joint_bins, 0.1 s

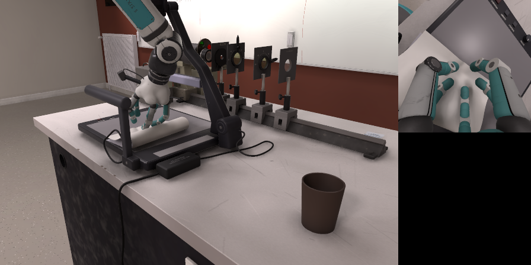R joints 52 55 85 35 54 -22, 506 -374 80, 28 39 -88, 60 -78 -15, 45, tips 0 -31 146, 28 -9 146, 18 25 147, -18 25 147, -29 -9 147. Torso joints 871. Camera -420 -603 379, 94 6 -35, 6 -100 -2

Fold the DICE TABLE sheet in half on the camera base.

128 129 128 128 128 127 73 128 128 128 128 128 128 128 128 128 128 128 128 128 128 128 128
